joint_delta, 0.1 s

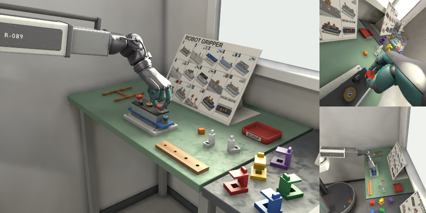R joints 18 78 108 -37 -67 79, 621 -283 96, 1 1 -100, 7 -100 -1, 19, tips 15 30 121, 24 65 122, 6 63 122, -8 28 65, -17 31 56. Torso joints 708. Base. Camera -257 -904 529, 76 54 -38, 58 -82 0

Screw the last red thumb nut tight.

R485510555498309733485t504520493i498490498m500493497r500500499l500500502 B500500500
